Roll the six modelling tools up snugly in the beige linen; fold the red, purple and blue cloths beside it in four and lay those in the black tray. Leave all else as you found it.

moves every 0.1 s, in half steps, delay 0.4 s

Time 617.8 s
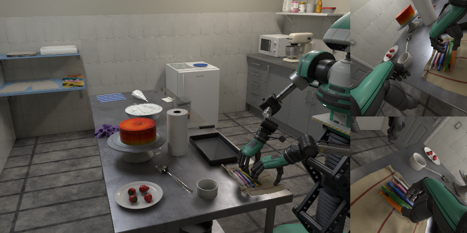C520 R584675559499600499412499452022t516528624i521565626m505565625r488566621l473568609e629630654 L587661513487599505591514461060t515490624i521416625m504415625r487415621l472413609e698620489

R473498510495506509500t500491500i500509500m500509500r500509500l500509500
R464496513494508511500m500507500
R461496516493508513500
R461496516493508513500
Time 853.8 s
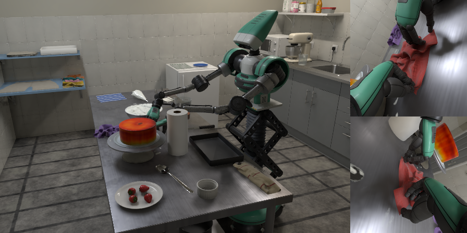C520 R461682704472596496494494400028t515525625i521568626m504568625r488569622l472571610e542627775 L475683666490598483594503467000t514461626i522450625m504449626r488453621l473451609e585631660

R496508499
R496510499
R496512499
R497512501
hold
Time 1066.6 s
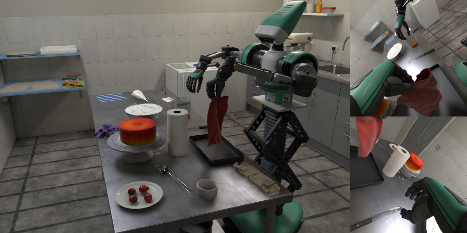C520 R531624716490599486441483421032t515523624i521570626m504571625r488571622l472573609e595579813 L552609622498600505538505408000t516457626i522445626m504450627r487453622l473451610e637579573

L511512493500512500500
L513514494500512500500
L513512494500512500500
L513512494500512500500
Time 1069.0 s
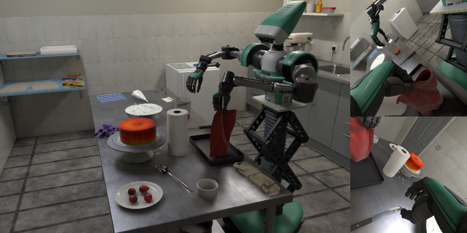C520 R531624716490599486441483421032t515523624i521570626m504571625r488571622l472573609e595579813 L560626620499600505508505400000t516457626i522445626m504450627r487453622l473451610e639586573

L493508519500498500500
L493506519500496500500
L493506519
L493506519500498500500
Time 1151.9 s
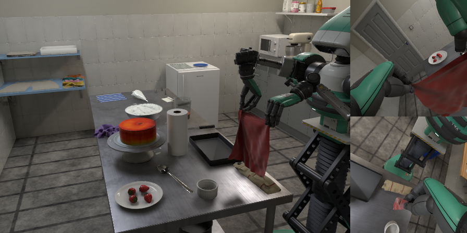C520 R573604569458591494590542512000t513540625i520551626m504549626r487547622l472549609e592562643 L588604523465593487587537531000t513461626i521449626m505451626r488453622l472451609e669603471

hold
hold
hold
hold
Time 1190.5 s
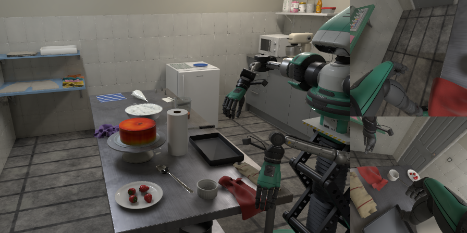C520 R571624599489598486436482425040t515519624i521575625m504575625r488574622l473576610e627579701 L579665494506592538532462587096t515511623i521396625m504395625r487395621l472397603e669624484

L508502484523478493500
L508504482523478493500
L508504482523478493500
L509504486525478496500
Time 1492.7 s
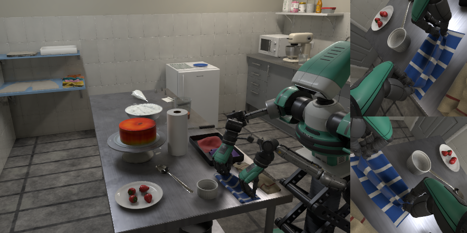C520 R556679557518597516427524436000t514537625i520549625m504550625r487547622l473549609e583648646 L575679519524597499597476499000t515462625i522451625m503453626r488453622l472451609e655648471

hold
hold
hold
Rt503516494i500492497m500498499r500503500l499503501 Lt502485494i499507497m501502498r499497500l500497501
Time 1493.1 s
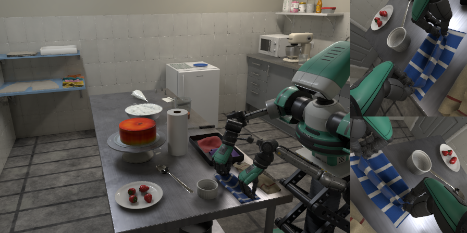C520 R556679557518597516427524436000t514537625i520549625m504550625r487547622l473549609e583648646 L575680519524597499597476499000t515462625i522451625m503453626r488453622l472451609e655648472

Rt502502498i501505500m500509500r499513501l497511502 Lt501498498i500492502m500490501r499489501l498489502
Rt501488499i500519500m500517500r498525502l498522501 Lt500512499i500482501m500481501r499479501l499479501
Rt501483500i499522500m500520501r500525501l500522500 Lt500516500i500479501m500479501r499479500l501477499
Rt500483501i499518500m500513501r501514499l502514499 Lt500516501i499483499m501487499r501485499l502485499
Rt500492501i500508500m500507500r502504498l502506499 Li500490499m501491499
Rt500498500l501502499 Lt500503500i500496499
Lm500497500l500500499
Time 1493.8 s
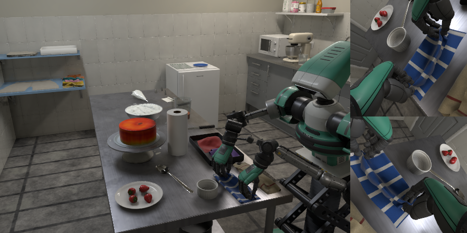C520 R556679557518597516427524436021t515529624i521565626m504566625r486569624l471569611e583648646 L575680519524597499597476499019t515471624i521437627m503436626r486434623l471431610e655648471

hold
hold
hold
hold
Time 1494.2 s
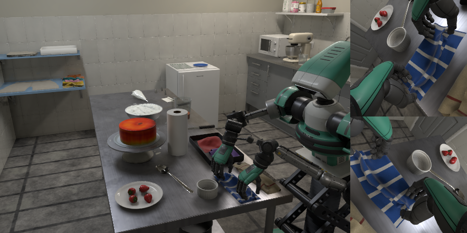C520 R556679557518597516427524436036t515522624i521573626m504573625r488573622l472575609e583648646 L575680519524597499597476499036t515479624i521427625m504428625r488427622l472425609e655648471

hold
R500498500 L500496500
R499496502 L500494500
R499490502 L500490500
R500486500 L499486502
R500480500 L497480501
R501476503499500502500 L497476501501500503500
R501470503495500507500 L499470502501500509500e505486493
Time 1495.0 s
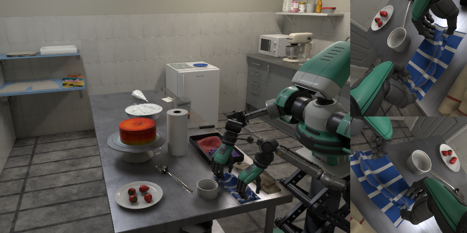C520 R556679558518597516427524436036t515522624i521573626m504573625r488573622l472575609e583648646 L575679519524597499597476499037t515479624i521427625m504428625r488427622l472425609e655648471

R503466503492500510500 L504464501500500513500
R506462502486500514500 L506460500499500519500
R506460502483500517500 L506462500500500523500
R505464504485500518500 L506464500500500523500
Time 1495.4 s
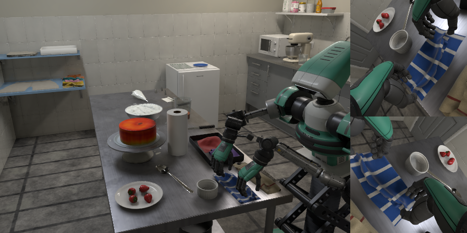C520 R556675558517597515427523436036t515522624i521573626m504573625r488573622l472575609e583646647 L575675519522597500597478499037t515479624i521427625m504428625r488427622l472425609e654646471

R502470505488500515500 L506470500501500520500
R503478503490500509500e501492520 L504478501501500515500
R502484501494500506500 L502486501501500509500
hold
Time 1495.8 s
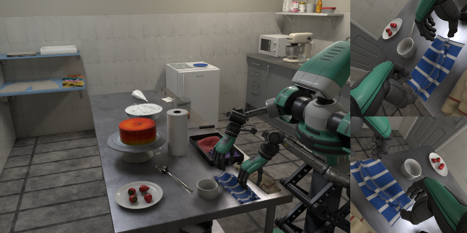C520 R556667558506600505425508434036t515522624i521573626m504573625r488573622l472575609e583645652 L575667519508600499600492499037t515479624i521427625m504428625r488427622l472425609e659644468

hold
hold
hold
R502504501t500505500i500495500m500495500r500495500l500495500 L500504500t500495500i500505500m500505500r500505500l500506500
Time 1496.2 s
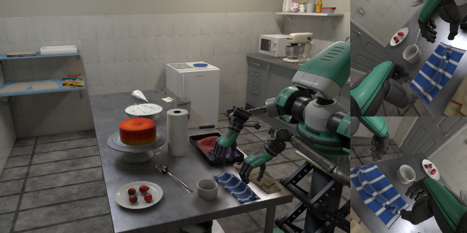C520 R557663558499600499425499434036t515522624i521573626m504573625r488573622l472575609e584644655 L575663520499600500600501499037t515479624i521427625m504428625r488427622l472425609e662644467

R500508500499498502500t500505499i500497499m500499499 L500510500499498502500
R500518500497494501500t500502500i500498500m500498500r500498500l500498500 L501520498499496502500t500495500i500505500m500505500r500505500
R503526499497492503500t500501500i500499500m500499500r500499500l500499500 L503526497499494502500i500501500m500501500
R504532499497490503500t500507499i500495500m500497500 L503534497499494504500t500492498i500504499m500502499
R503536499497488503500t500499500i500499500m499500500 L502538494499494504500t500499500i500501500m500501500
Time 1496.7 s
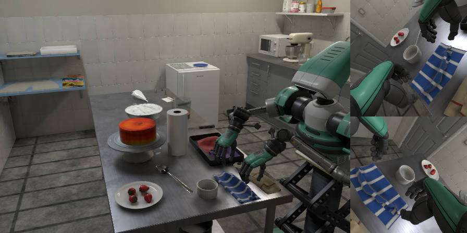C520 R557663558499600499425499434031t515524624i521570626m504570625r488570622l472572609e584645655 L575663520499600500600501499032t515477624i521430625m504430625r488429622l472428609e662644467

R500536500497490501500t500505499i500497499m500498499 L501538496501494504500t500495499i500503500m500502500
R500534500497492501500t499497501i500501500m500499500 L501534498t500504501i500498501m500499501
R500528500 L501530498499498502500t500502501i500499500m500499500
R499524502t500497501 L501524498m500499500
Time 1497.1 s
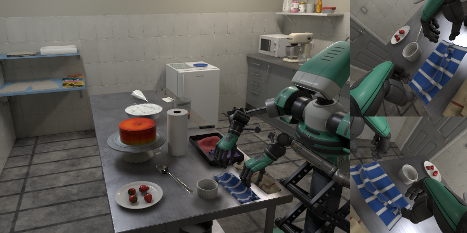C520 R557669558497600497429496429024t515529624i521567625m504568625r488568622l472570609e586648658 L576670519497600499600503503021t515470623i521434625m504433625r488433622l472431609e665647467

R498520499500498500500t500499500 L498520499t500501500
R496520499 L498518499
R497516497 L500516500
R499514497 L501514498
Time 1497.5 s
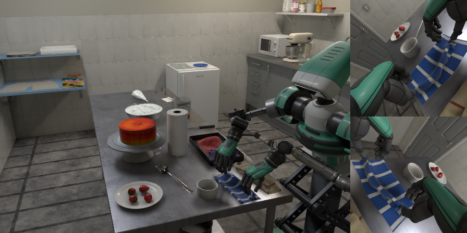C520 R557676558496600496433494426025t515527624i521567625m504568625r488568622l472570609e588650660 L576677518495600499600505506024t515472624i521434625m504433625r488433622l472431609e667649467

R501512498 L500512500
R501512498 L500510500
R499508497 L500506500e501496498
R498504499 L501504498
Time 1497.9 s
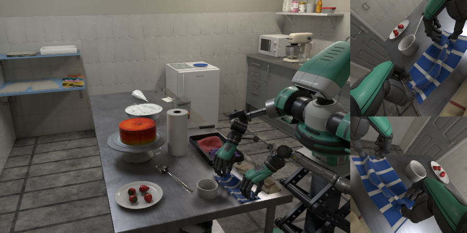C520 R556680557497600496434495425026t515526624i521567625m504567625r488568622l472570609e588651660 L575680518495600499600505506024t515473624i521434625m504433625r488433622l472431609e668650467

R500502500
hold
hold
R500498500
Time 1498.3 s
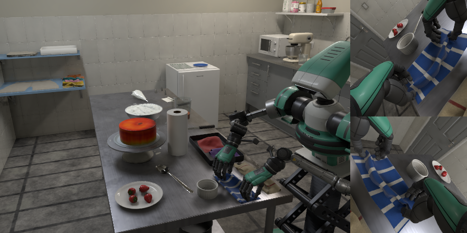C520 R556682557497600496434495425026t515526624i521567625m504567625r488568622l472570609e589652660 L575682518495600499600505506024t515473624i521434625m504433625r488433622l472431609e668650467

hold
R500500500 L500502500
hold
R500502500 L499502502
R500502500 L499502502
R500504500
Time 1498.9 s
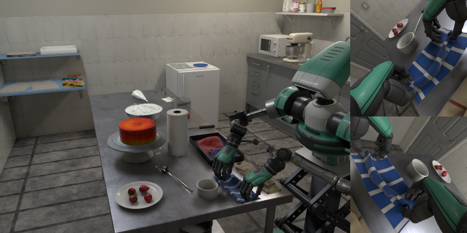C520 R556682557497600496434495425026t515526624i521567625m504567625r488568622l472570609e589652660 L575682518495600499600505506024t515473624i521434625m504433625r488433622l472431609e668650467

L502502501
hold
L500502500
hold
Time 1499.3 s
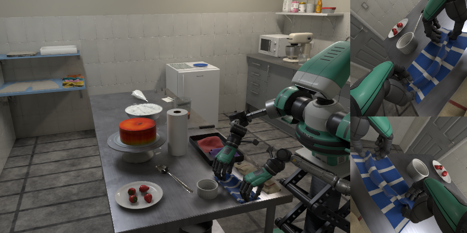C520 R556683557497600496434495425026t515526624i521567625m504567625r488568622l472570609e589652660 L575683518495600499600505506024t515473624i521434625m504433625r488433622l472431609e668650467

hold
Rt500496500i500504500m500503500r500503500l500503500 Lt500504500i500497500m500497500r500497500l500497500
R505502504t500489500i500509500m500509500r500509500l500509500 L504502499t500511500i500491500m500491500r500491500l500491500
R509502510t500481500i500514500m500514500r500514500l500514500 L511502500t500515500i500490500m500490500r500490500l501491500
R510502512t500475499i500516500m500516500r500516500l501513500 L515502501t500515500l500493500
R510504514t500477499 L513502500t499512500
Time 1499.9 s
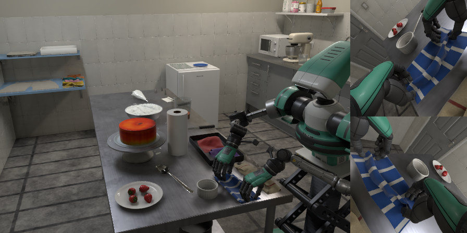C520 R556683557497600496434495425027t515526624i521568625m504568625r488569622l472571609e589652660 L575683518495600499600505506025t515473624i521433625m504433625r488432622l472431609e668650467

R510504512t499483498m500506500
R510504512i500503500 L503502497
Rt498496500i500499500m500499500r500499500l500501500 Lt497503501
Rt498509502i500496500m500498500r500493500l500496500 Lt498501501r500501500l500501500
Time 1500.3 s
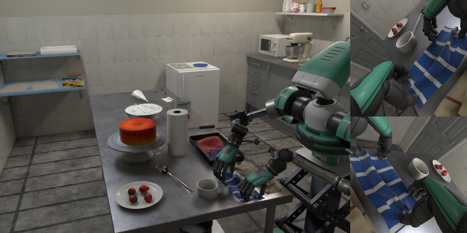C520 R558683559496600496434494425066t517504624i521585625m504585625r488586622l473586609e590652662 L577683518495600499600505506048t517486624i521423625m504423625r488423622l472421609e670650466

Rt497516502i500493500m500496500 Lt498494500i500503500m500502500r500506500l500505500
Rt498520501i500492500m500496500 L501504498t499489499i500505500
Ri500494500m500496500r500497500l499498500 Lt499488498m500503499l500504500
Rt499507499i500495500m500496500r500495500l500496500 Lt499492499i500504499m500503499r500503500l500504500
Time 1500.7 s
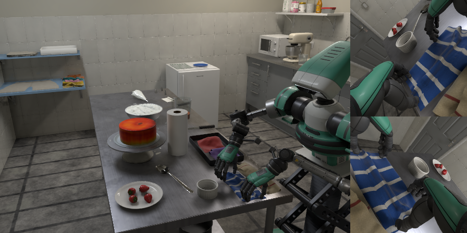C520 R559683560497600496433495426071t518499624i521586625m504586625r488585622l473586609e590652663 L578683518495600499600505506049t517487624i521423625m504423625r488422622l472421609e670650466

Rt499503499i500495500m500494500r500492500l500492500 Lt499498500i500502500m500503500r500504500l500504500
Rm500494500r500492500l500492500 Lt500501501l500504500
Ri500497500m500495500r500494500l500494500 Lt500502501m500502501r500503500
Ri500498500m500496500r500496500l500496500 Li500501500m500502500r500503500l500503500
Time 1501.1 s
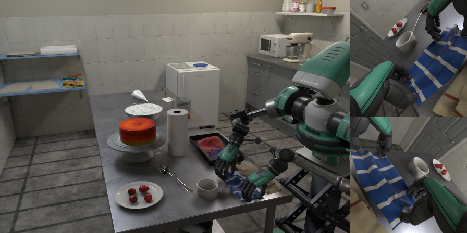C520 R559683560497600496434495425047t516517625i521577625m504581625r488579622l472581609e590652663 L578683518495600499600505506034t516476623i521428625m504426625r488429622l472427609e670650466

Rr500497500l500496500 Lm500502500
Ri500498500m500498500r500497500 Lr500502500l500502500
Rm500498500r500497500l500497500
L498502499m500501500
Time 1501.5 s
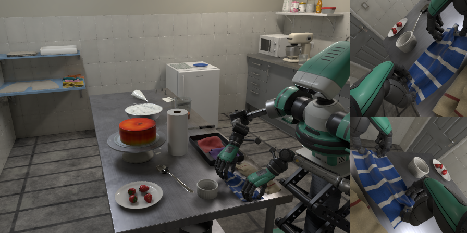C520 R559683560497600496434495425040t515518624i521572625m504573625r488569622l472570609e590652663 L578683518495600499600505506031t516476624i521430625m504429625r488434622l472432609e670650466

R496504499 L496502499
R492504499m500499500r500499500 L492504497l500501500
R488504498l500499500 L488504498r500501500
R485504495 L482504498
R483504494i500499500 L480504497
R481504495 L482502496502500501500
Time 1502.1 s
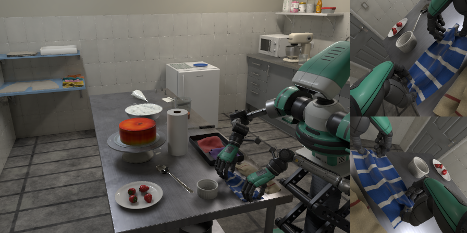C520 R559683560497600496434495425039t515518624i521571625m504572625r488566622l472568609e590652663 L577683518495600499600505506032t516477624i521430625m504430625r488435622l472433609e670650466

R484504496502502501500 L486504497503500499500
R491504497504500499500m500499500r500499500 L488504498501500498500
R494504498506500496500 L492502497499500496500
R496504499506500494500t500501500l500499500 L496502499500500494500
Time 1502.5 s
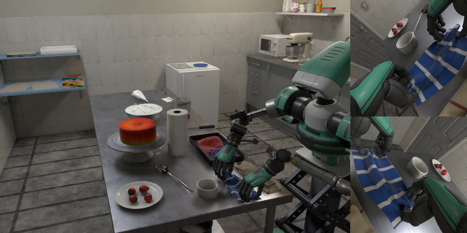C520 R555683559497600496434495425038t515518624i521570625m504571625r488566622l472568609e589652662 L574683518495600500600505506033t516478624i521430625m504430625r488436622l472433609e668651467

L498504499
R498504499503500497500 L498504499499500496500
R500504500
hold
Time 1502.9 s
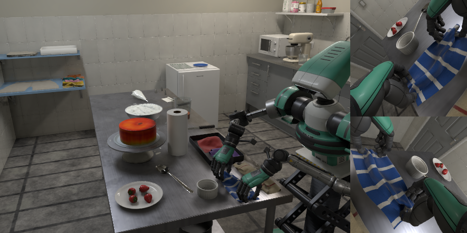C520 R554683559499600500433500426037t515518624i521570625m504571625r488565622l472568609e588652659 L573683517498600500600502505032t516478624i521430625m504431625r488436622l472433609e665651468

hold
hold
hold
R501506503t500500501i500502500m500501500r500502500l500502500 L503504499t499501501i500499501m500498501r500498500l500499501
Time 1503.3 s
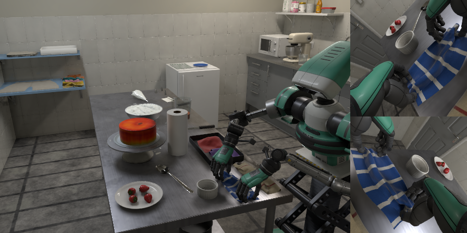C520 R554683559500600501433501426037t515518624i521569625m504571625r488565622l472567610e588652658 L572683517500600500600500505032t516478624i521431625m504431625r488436622l472433609e665651468

R505504504t500494501i500509501m500508501r499511501l500508501 L506504500t499506501i500494501m500493501r500491500l500492501
R508504507t500488500i500517500m500516500r500521500l499521500 L508504501t500510500i500488500m500488500r500486500l500485501
R509506510t500487500i500518500m500516500r500517500l499521499 L509506499t500510500i500488500m500487500l500486500
R507506511t499489499i500515499m500514499r500512499l501514498 L509506499t500509499i500489499m500489500r500489500l501490499
R507504511t499492499i500510499m500509499r500507499l501505498 L509504499t500506500i500492500m500492501r500493500l501495499
R506504506i500507500 L506504500i500494500
Lt500501500
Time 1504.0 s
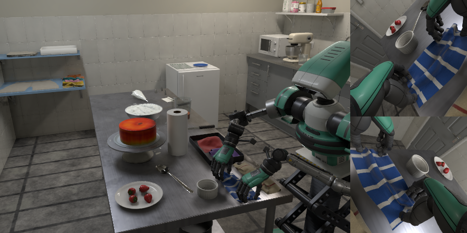C520 R555683560500600501433501426055t516511625i521580625m504582626r487580622l471582611e588652660 L574683518500600500600500505046t515484625i521423625m504423625r488425622l472422610e666651468

Rt500501500 Lt500498500i500499500m499497501l500499500
Rt500503501i500499500m500499501 Lt500495500i500502500m500500501r500504500l500503500
Rm501498501 Lt500491499i500505500m500502500
Ri500498501m501497501 Lt500488499i500507500m500503500
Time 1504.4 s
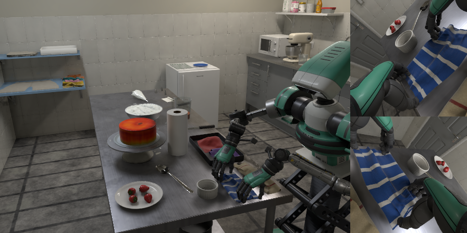C520 R557683562500600501433501426077t515501624i521594625m504594624r488590621l473588610e589652661 L575683518500600500600500505062t515491624i521413625m504415625r488416622l473415609e667650467

Rt501505500m500499500r500497500l500501500 Lt500492499m500504500r500502500l500502500
Rt501509500i500495501m500498500 Li500504500m500504500r500504500l500504500
Rt501515500i500492500m500496500 Li500503500m500504500r500505500l500505500
Rt501514499i500490500m500495500 Lt500501501l500504500
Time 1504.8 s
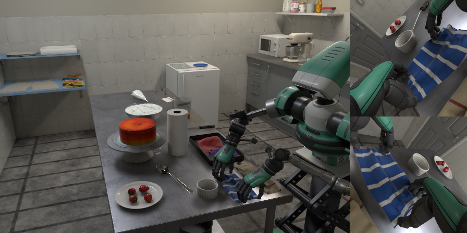C520 R556683562500600501433501426073t515504625i521593626m504593625r488590621l473588610e589652661 L575683518499600500600501505048t515481624i521418625m504417625r488420622l473418609e667650467

Rt500508499m500495500r500497500l500497500 Lt500502501r500503500l500503500
Ri500494500m500495500r500493500l500494500 Lm500501501
Rt499499500i500495500m500495500r500492500l499493500 Lm500501501r500502500
Rr500494500 Ll500501500
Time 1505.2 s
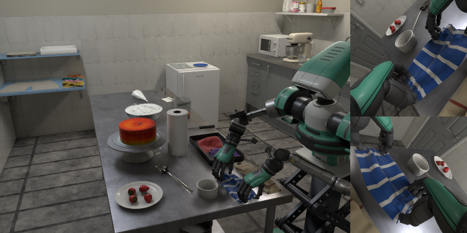C520 R556683561500600501433501426056t516518624i521587626m504589625r488587621l473589609e589652661 L575683518500600500600500505044t515479624i521421625m504421624r488425622l473423609e667650467

Rt500498501m500497500r500496500l500497500 Lm500501500
Rl500498500 Li500501500l500501500
Rr500498500l500498500
Ri500498500m500499500r500498500
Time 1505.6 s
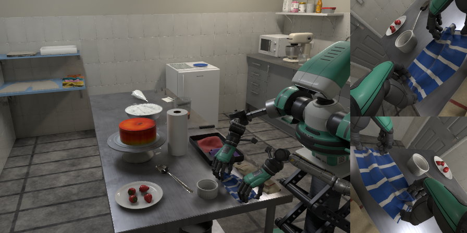C520 R556683561500600501433501426048t515520624i521583626m504584625r488579621l472581610e589652661 L575683518500600500600500505044t515481624i521421625m504422625r488427622l473424609e667650467

R501504503t500499500l500498500 L500502500
R501502503i500498500m500498500 L501500498t500501500
R500498500i500498500 L501496498
R500494500m500499500 L500492500r500501500
R500486500r500499500 L500484500500498500500
R500478500501498498500i500499500 L500478500
R500470500m500499500 L502472501t500506500i500497500m500496500r500490500l500493500
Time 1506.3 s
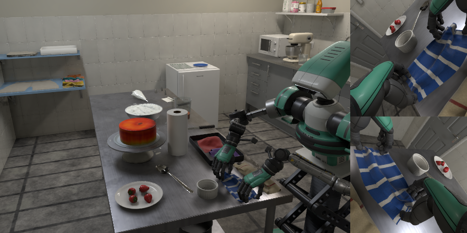C520 R557683562500600501433501426048t515518625i521581626m504581625r488576621l472577610e589652661 L575683517500600500600500505044t515481624i521422625m504423625r488427622l473425609e667650467

R502466501t500493500i500503500m500502500r500508500l500508500 L499466502t500508500i500495500m500494500l500489500
R500460500t500488500i500509500m500508500r500512500l500513499 L500460500i500495500r500490500
R500456500t500488500i500509500m500509500r500513500l500512499 L498456499
R500454500r500508500 L499458497501500498500
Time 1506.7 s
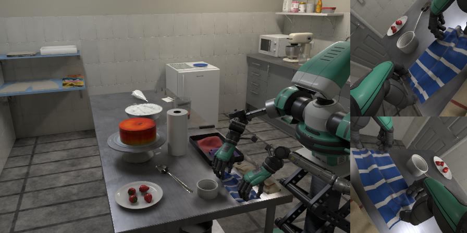C520 R556680562501600502434502425047t515518625i521580626m504581625r488575621l472577610e588650661 L575680517500600500600500506045t515482624i521422625m504423625r488428622l473425609e666649467

R500458500 L499460497
R498468499 L501468498
R500478500 L500476500
R500488500 L501486503
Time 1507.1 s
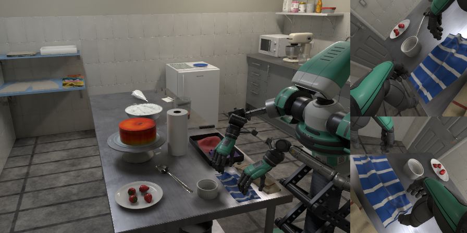C520 R556671562501600501434502425067t515506625i521588626m504588625r488588622l472591609e586647659 L575671517500600500600500506057t515489624i521417625m504417625r488417622l473414609e663647467

R500494500
hold
hold
R500504500502504501500t500502500i500499500m500498500r500498500l501498501
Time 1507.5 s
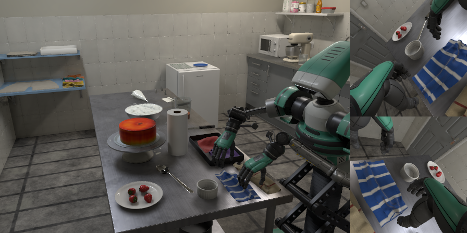C520 R556665562502600502434502425070t515504625i521589626m504589625r488590622l472591609e585645658 L575666517501600500600499506058t515489624i521417625m504417625r488416622l473414609e662645467

R502510501502508501500t500507500i500493500m500492500r500492500l501492501
R502518501500512500500t500511500i500489500m500488500r500488500l500488500
R501526503500516500500t500511500i500489500m500489500r500489500l500490500
R501532504500522500500t500503500i500495500m500495500r500495500l500498499
